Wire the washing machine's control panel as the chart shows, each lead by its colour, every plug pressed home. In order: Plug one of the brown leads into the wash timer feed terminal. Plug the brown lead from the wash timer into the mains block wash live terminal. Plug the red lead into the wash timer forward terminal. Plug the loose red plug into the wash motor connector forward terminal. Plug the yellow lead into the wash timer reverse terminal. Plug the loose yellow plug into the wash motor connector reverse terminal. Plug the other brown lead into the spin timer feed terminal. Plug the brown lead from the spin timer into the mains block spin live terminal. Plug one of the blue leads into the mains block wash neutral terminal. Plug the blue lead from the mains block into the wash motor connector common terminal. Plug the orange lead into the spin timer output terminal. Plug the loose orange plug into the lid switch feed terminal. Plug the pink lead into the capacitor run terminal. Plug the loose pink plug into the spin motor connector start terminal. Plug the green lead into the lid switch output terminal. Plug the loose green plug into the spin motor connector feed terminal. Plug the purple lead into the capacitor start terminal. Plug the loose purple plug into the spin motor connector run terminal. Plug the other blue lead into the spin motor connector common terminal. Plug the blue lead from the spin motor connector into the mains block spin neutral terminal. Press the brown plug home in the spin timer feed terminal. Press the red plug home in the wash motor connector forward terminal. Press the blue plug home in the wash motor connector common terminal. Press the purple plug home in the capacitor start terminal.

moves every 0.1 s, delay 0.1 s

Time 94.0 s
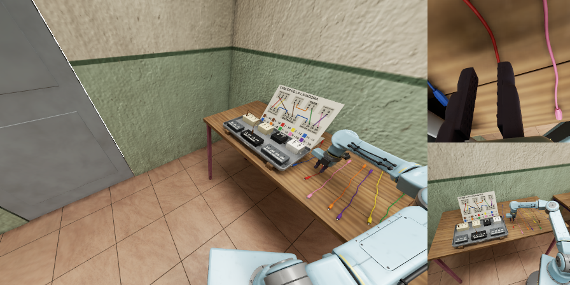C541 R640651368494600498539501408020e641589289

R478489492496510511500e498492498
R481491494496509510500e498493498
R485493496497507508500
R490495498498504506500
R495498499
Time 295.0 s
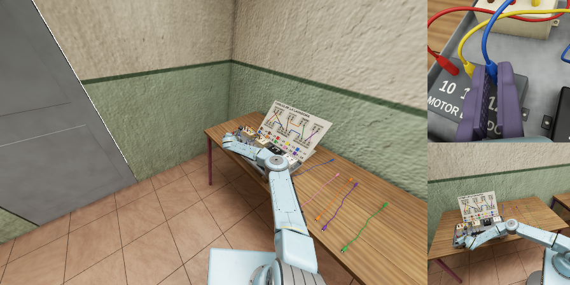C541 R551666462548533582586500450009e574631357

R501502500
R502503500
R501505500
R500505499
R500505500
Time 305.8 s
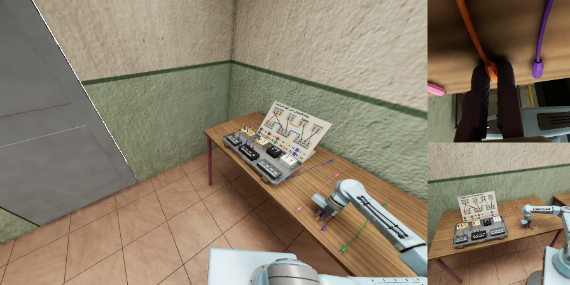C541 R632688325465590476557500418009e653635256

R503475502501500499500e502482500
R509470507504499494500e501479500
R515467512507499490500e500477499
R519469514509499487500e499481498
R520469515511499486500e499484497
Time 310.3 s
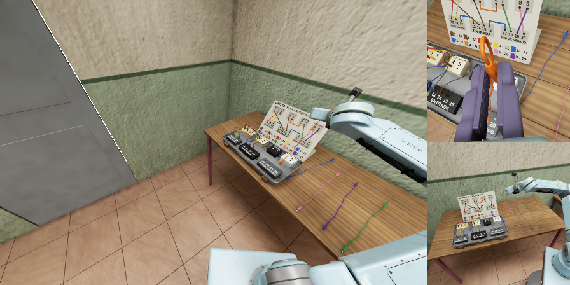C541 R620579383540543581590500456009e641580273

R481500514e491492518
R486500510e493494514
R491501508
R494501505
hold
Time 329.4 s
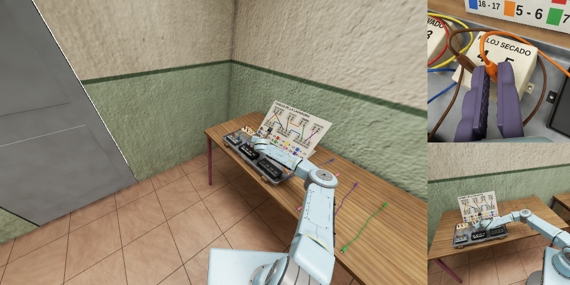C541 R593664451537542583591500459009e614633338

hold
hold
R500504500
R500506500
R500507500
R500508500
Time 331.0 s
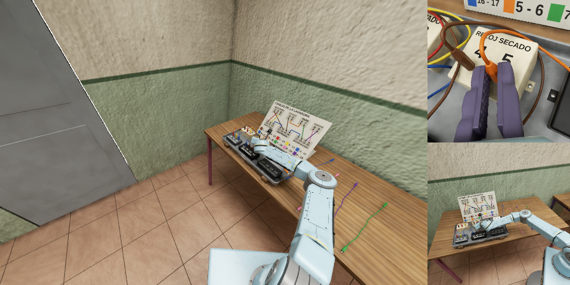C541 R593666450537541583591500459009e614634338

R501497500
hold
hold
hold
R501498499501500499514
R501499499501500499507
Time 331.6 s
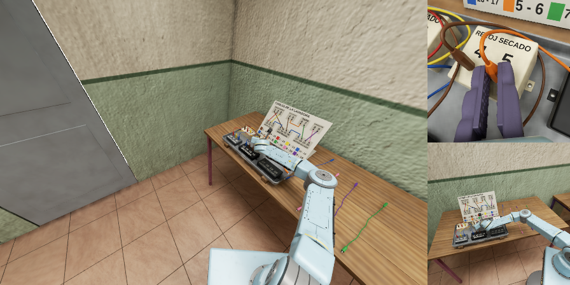C541 R593666450537542583591500459009e613633337

R501500499
hold
R499500496
R497498492e505503496
R496494488
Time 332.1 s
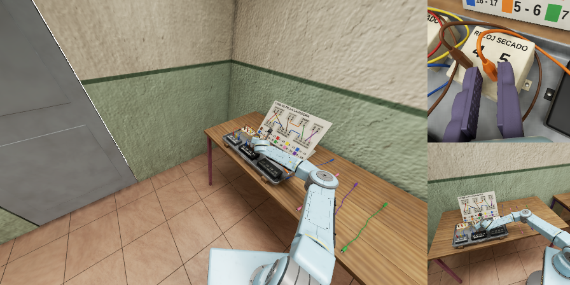C541 R593666449537541583591500459016e614633337

R494491485
R492484482
R492483482
R495488488
R498496496
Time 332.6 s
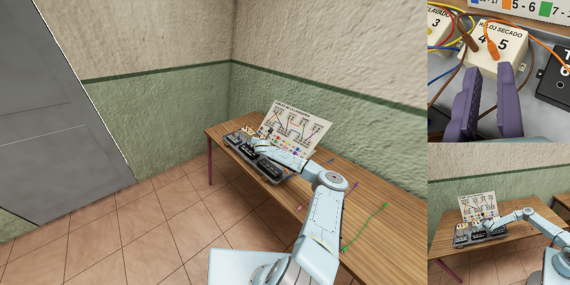C541 R589658440537541583591500459016e619630333

hold
hold
R500496497497498501504
R500491494494495502500
R500484491491492504500
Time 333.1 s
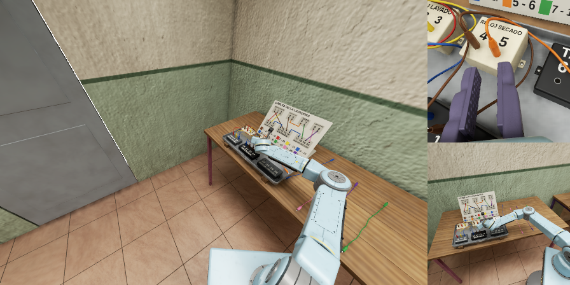C541 R589657439535544583592499461020e620628332

R499482489488490504500e511474488
R501484486486489504500
R503490485486489503500
R506494484485490502500
R508497483484491502500
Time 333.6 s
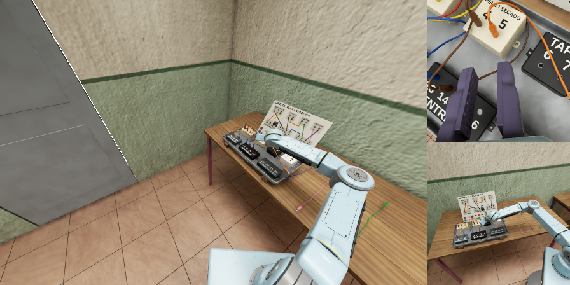C541 R590649432517564575598498480020e625614326

R510498483484491502500
R509498483484491502500e504489493
R508499483484491501500e502492495
R509499483484491501500e501492497
R509498482484491501500e500492498
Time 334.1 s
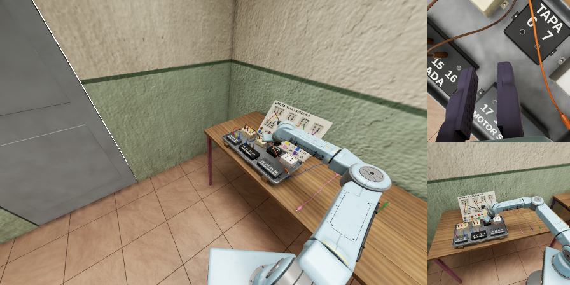C541 R594648423504584554600497498020e628606322

R509499482484491501500
R510503482483492500500
R512505484483493499500
R514509485483493498500
R515514485484493497500
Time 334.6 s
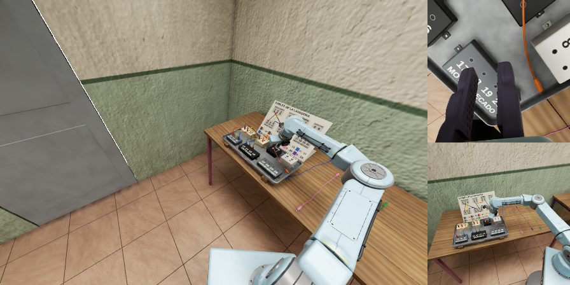C541 R600649413497596527599499514020e627602322

R515515486484493496500e492504510
R514515487483494496500e490505512
R515515486483494495500
R516514486484493495500
R515513486484493496500
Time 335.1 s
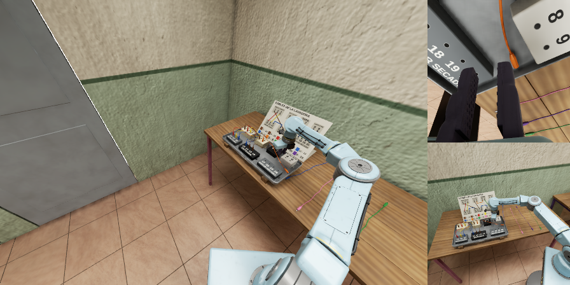C541 R608657405503600497596498527020e623603327

R514514487484494496500
R510516490489496497500
R506518494494498499500
R503515497e502512501
R501511499
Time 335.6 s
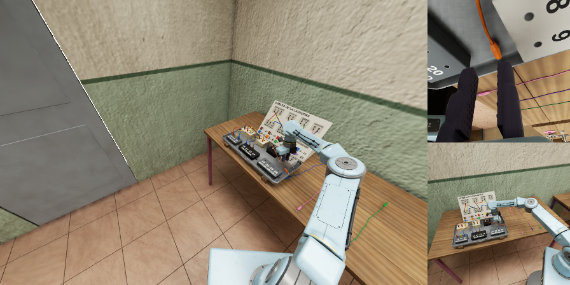C541 R614666400508597477594501535020e619606331

R500506499
hold
hold
R501504497501500500496
R502509493501499500500
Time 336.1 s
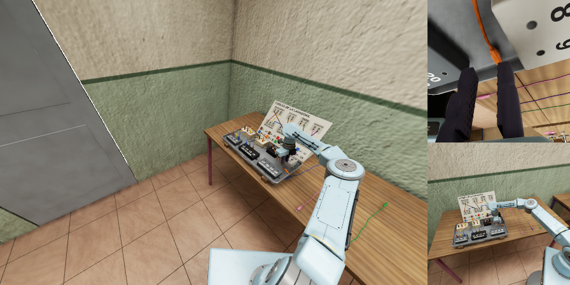C541 R614668400508597477594500535020e619609331

R504513487502499500500
R505516484502499501500
R504516485502499501500
R502514490
R501511496e505510496
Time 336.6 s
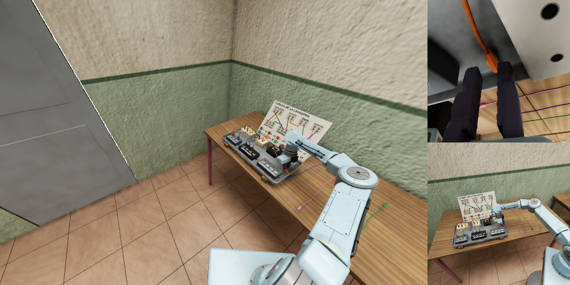C541 R616676393508598481593500537016e626612325

R500510499
R500508500
R500504500
hold
hold
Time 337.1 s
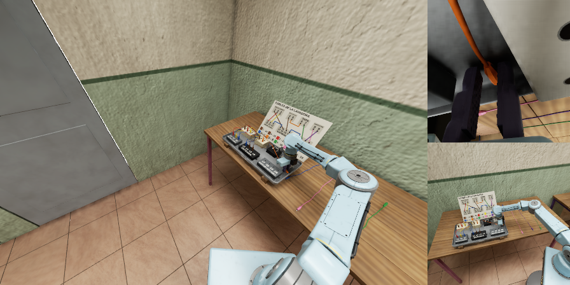C541 R616680392508598481593500537016e628615324

R500500500
hold
hold
R499500500
R498500500500500500484
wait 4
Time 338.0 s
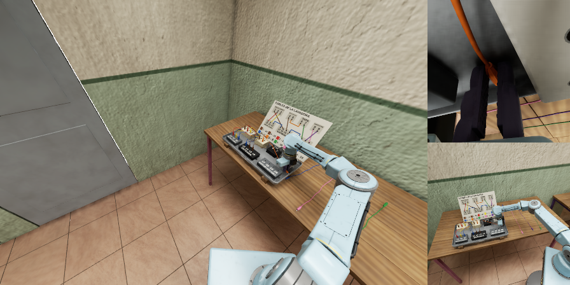C541 R615680392508598481593500537010e628615324

hold
hold
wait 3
R500495500
R500490500
R499484501
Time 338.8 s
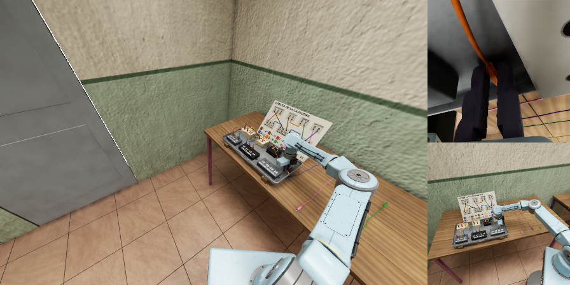C541 R616678392508598481593500537009e628614324

R498480501
R497479501501501501500e499488498
R496480502503502501500e501491496
R495484505507504502500
R491486508512507503500
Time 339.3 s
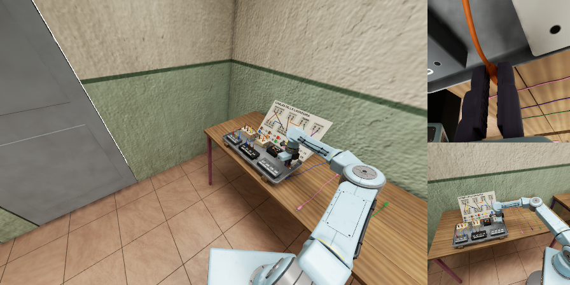C541 R614667394506599484594500535009e627607323

R490488509515508503500
R490488509516508503500
R490488509516508504500e512502484
R490488509515508504500e511504485
R490488510515509504500e510504487
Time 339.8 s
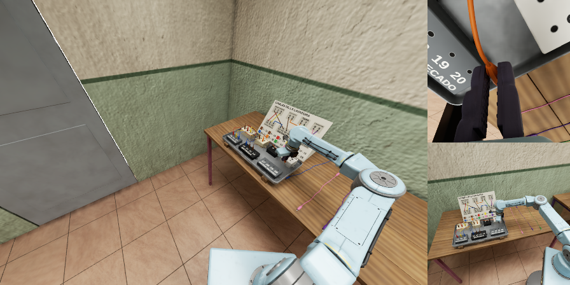C541 R609660398500599511598498520009e632605316

R491488510516509504500
R495491513516508502500
R498494517515508500500
R500496521515509499500
R502497521515509498500e501510501
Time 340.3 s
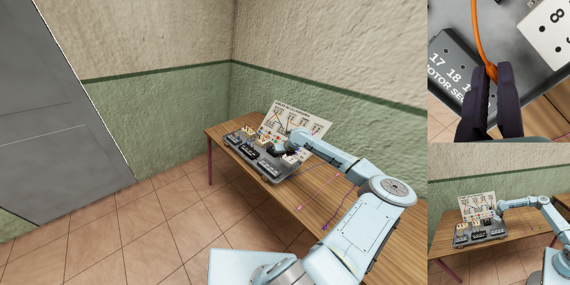C541 R606656406500592539600499503009e636607310

R502497522516509497500e501512502
R501497522516509497500e499511505
R501496522515509498500e498511506
R502498522515509498500
R502497522515509497500
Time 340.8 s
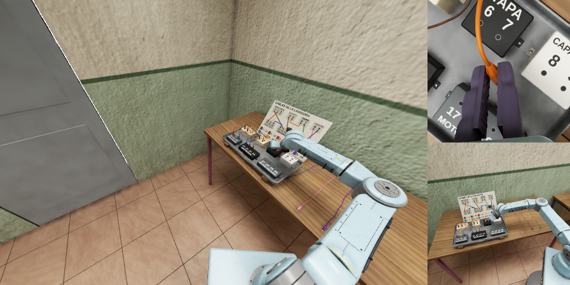C541 R606654418512577562599497485009e636613312

R502496521516509497500
R502496520516509498500e496520509
R502497520516509498500e495523509
R500502518515509496500e493524511
R497507515514509495500
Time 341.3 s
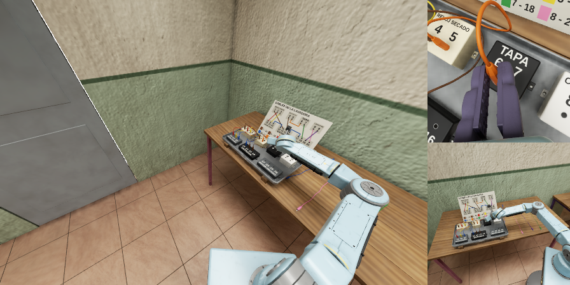C541 R607651429527556578595500467009e634620317

R493510511514509494500
R491516507512508494500
R493515504508505496500
R498513502
R500513500
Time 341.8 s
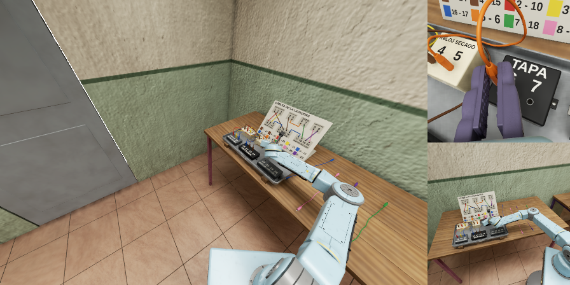C541 R604659433541537583590500456009e629635323

R500513500
R500511500
R500508500
hold
hold
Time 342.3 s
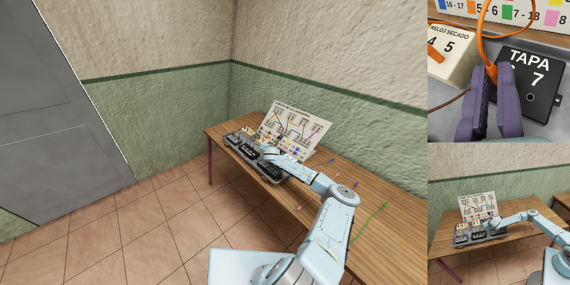C541 R604664434541537583590500456009e628639323

hold
R501502500
R502504500e500506499
R501506500
R500506500
R499505500
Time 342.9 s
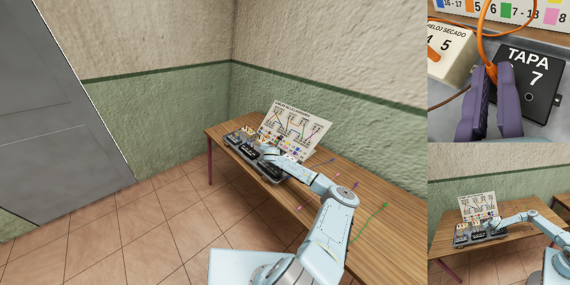C541 R604665434541537583590500456009e628641323

R500506500
R500507500
R500508500
R500509500
R500511500
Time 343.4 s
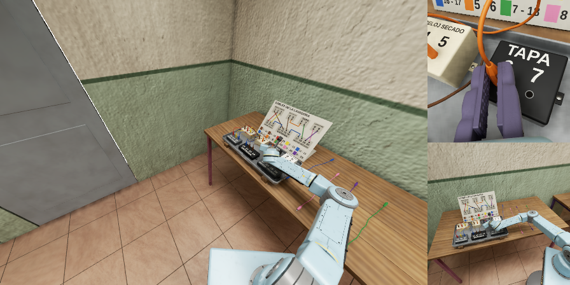C541 R604667434541536584590500456009e628642323

R500510500
R500511500
hold
hold
R500508500
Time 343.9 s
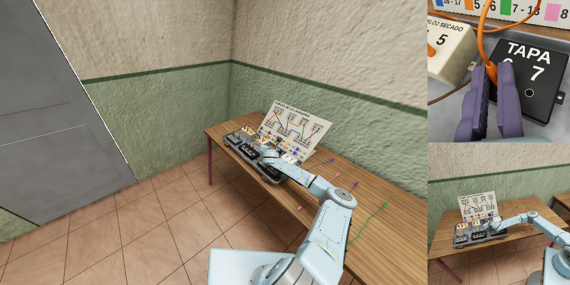C540 R604668434542534584590500456009e628643323

R500504500
R500501500
R500498500
R500497500
hold
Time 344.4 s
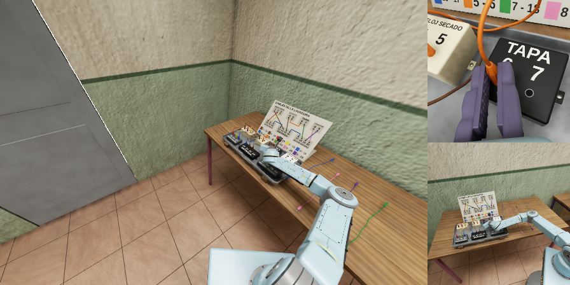C541 R604668433541537583590500456009e628642323

hold
R501498499501500500515
R501500499501500500507
R501502499
R501502499
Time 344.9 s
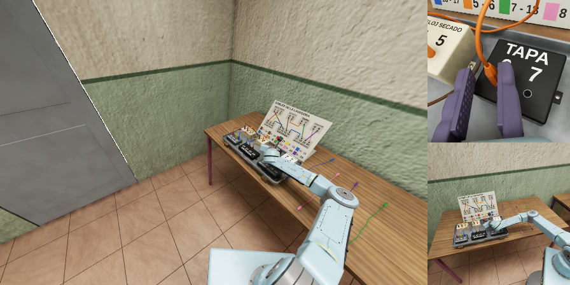C541 R605668433541537583590500456020e628642323

R500500496
R497498493
R495495488
R492490485
R491485482
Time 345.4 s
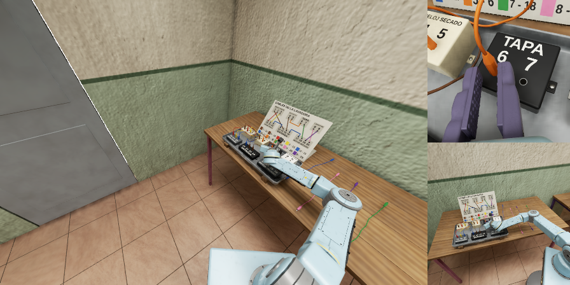C541 R603666429541537584590500456016e629642321

R490483481
R494489487
R498496496
hold
hold
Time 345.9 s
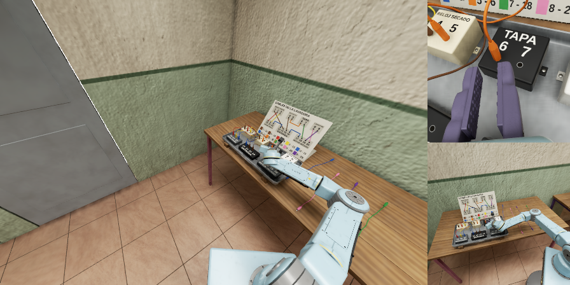C541 R600660423541537584590500456016e632639318

R500495494496501502504
R501488486492503504500e504489497
R502481477489505506500
R501478471486506508500
R501479467485506509500
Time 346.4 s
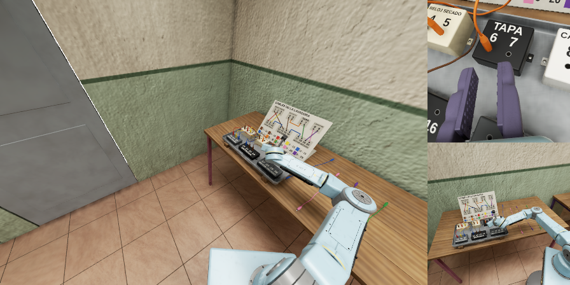C541 R601655415542550576587501451020e633635317

R503484466485506510500
R506492465484507511500e508472487
R507499466485506511500e509478484
R508503466485506512500e510479481
R509503464485507512500e509479480
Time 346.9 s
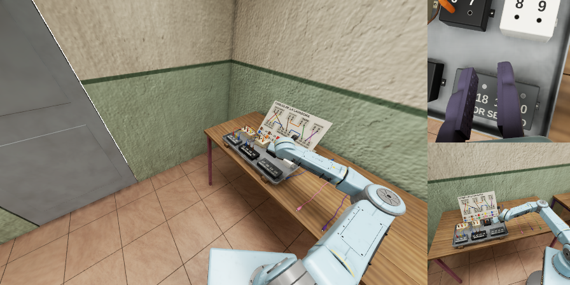C541 R603650397537575554581502442020e638619310

R507502464485507512500e508480480
R506503464485506512500e508481479
R507503464486506512500e508482478
R509503464486506512500e508485476
R508503464485506512500e507488477
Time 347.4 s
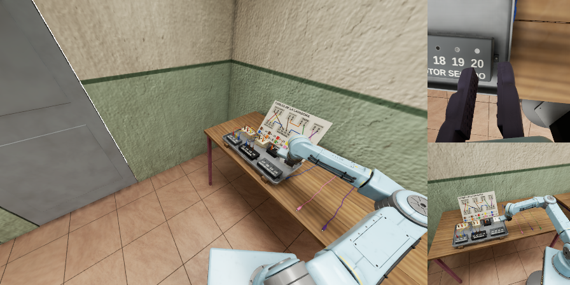C541 R607651378523593528574502433020e643609299

R508504465485506513500e506490478
R510511467486506514500e508500478
R514520470487506514500e509511478
R515525473488506515500e509517479
R513524474488505515500e508518481
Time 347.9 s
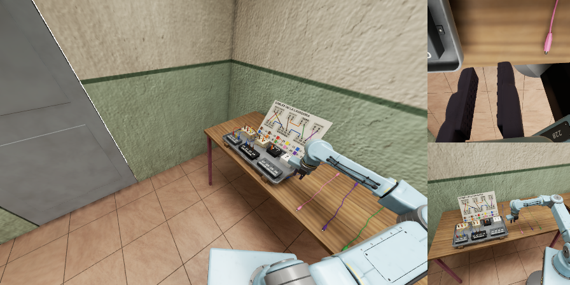C541 R613657360501600502566501425020e647607286

R513523473488505514500e507516481
R512523472488505514500e506516482
R512522471488505515500e506516480
R511522473489505514500e505516482
R508523481493503508500e503516488
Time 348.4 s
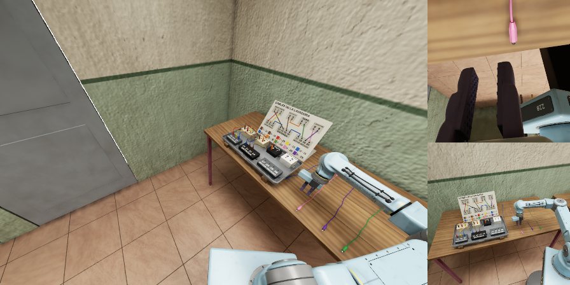C541 R619670345473594482559501419020e651617276

R504522490497501503500e502517494
R503517496e501514496
R503513498e501510498
R501508498
hold
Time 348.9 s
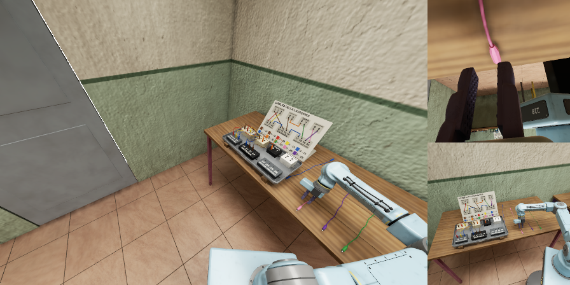C541 R622679340468592478557500418020e652625272

R500500500
hold
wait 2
R496503498500501500497
R492506495500502500500
R488510493500502500500
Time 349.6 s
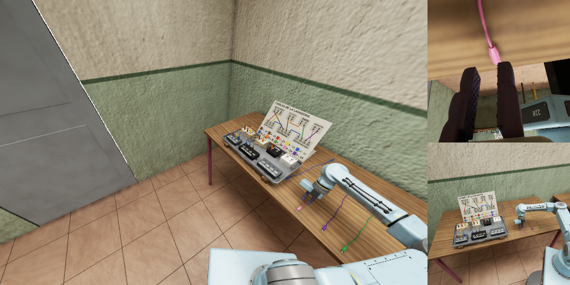C541 R621680340468592478556500417017e652626271

R485513492500503500500e501513494
R488512494e500514495
R494509496500501500500
R498508498500501500500
R499510499
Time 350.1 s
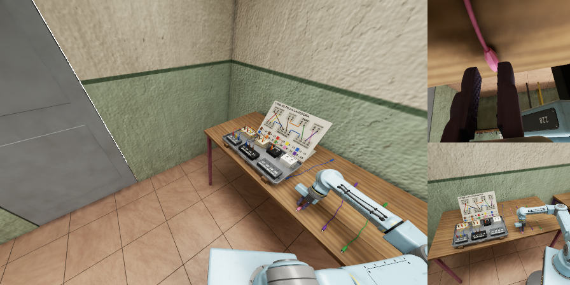C541 R615686337467592479553500415017e652631269

R500506500
R500505500
hold
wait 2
R499500501
R499500501500500500483
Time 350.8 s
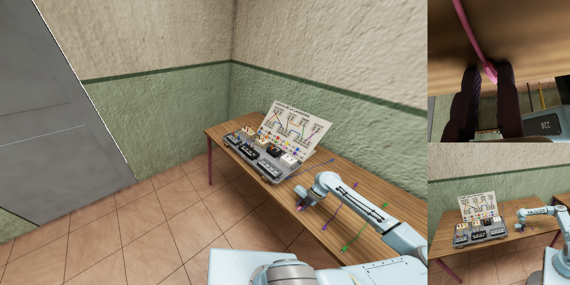C541 R615689337467592480553500415017e652633269

hold
hold
hold
hold
hold
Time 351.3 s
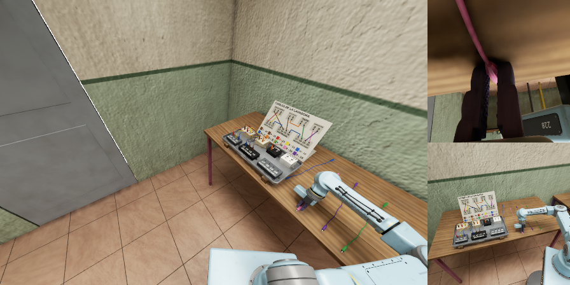C541 R615689337467592480553500415009e652633269

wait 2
R501494501
R501488501e501492500
R502480501e501486499
R504474502500500499500e501479500
R510471507503499495500e500475501
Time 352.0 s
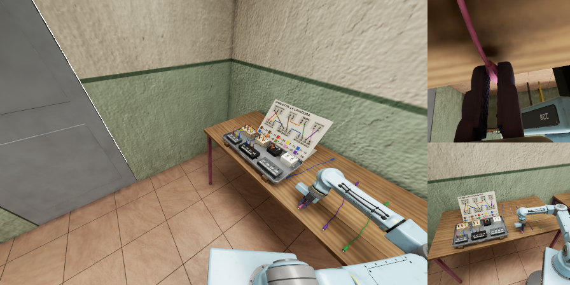C541 R615682337467592480553500415009e652628269

R515472511507497491500e499478501
R519471513509496488500e499479499
R521470513510496486500e499480497
R522469514511496486500e499481497
R522470515511496486500e499484497
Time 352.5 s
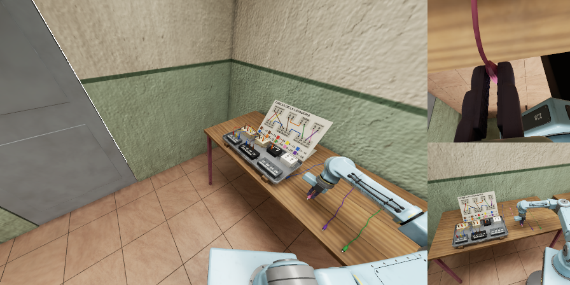C541 R624667343484598491557501418009e652616269

R521469515510497486500e498485498
R521469514510496485500e498487497
R521469513511496485500e499489496
R521468513511496486500e499491496
R520469513511496487500e500496496
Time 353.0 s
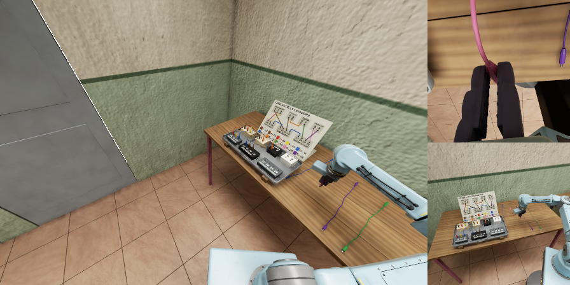C541 R636650351511599511563501423009e651608267

R518470513511496487500e500500497
R515470510512495487500e501503495
R511472507512494487500e502508492
R509471506512494488500e502509492
R508472506512494489500e502512493
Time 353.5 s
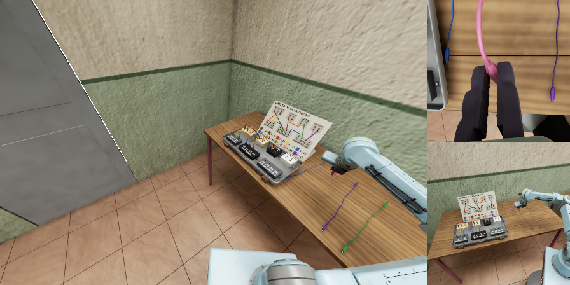C541 R644634357532589533570501429009e652609264

R508471506513493489500e502514494
R509471506513493488500e502517496
R509471506512494488500e502518498
R508472506512494489500e502519499
R506473502512494491500e502519496
